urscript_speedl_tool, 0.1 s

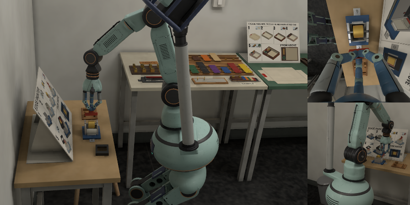R -224 958 1753, 0 99 -13, -92 5 38, 0, tips 0 -7 145, 6 1 145, -7 5 146. Base. Camera 1070, 4 46 89, 100 -8 0

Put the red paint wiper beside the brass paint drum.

speedl(in_tool([0.068, -0.044, 0.026, -0.01, 0.06, 0.07]), a=5)
rq_move(177)
set_thumb([0.000, 0.000, 0.000])
set_index([0.000, 0.000, 0.000])
set_middle([0.000, 0.000, 0.000])
set_base([0.000, 0.000, 0.00])
